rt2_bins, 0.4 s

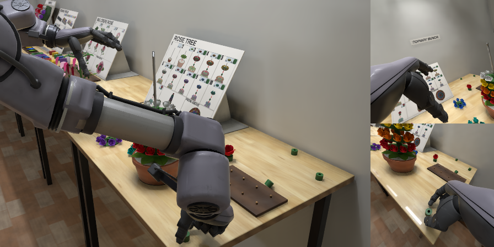R 416 -389 21, -22 30 -93, 92 37 -9, 16, tips 15 25 124, 22 68 125, 5 43 74, -11 40 66, -27 37 60. L 462 115 256, 45 -49 -75, -82 11 -56, 96, tips 15 12 123, 26 -105 124, 5 -106 125, -16 -106 122, -40 -102 103. Base. Camera 123 -820 468, 51 77 -39, 83 -56 0

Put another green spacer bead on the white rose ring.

0 127 129 125 128 128 128 213 128 128 128 128 128 128 128 128 128 128 128 128 128 128 128 128 128 128 128 128 128 0 128 128 128 128 128 128 128 128 128 128 128 128 128 128 128 128 128 128
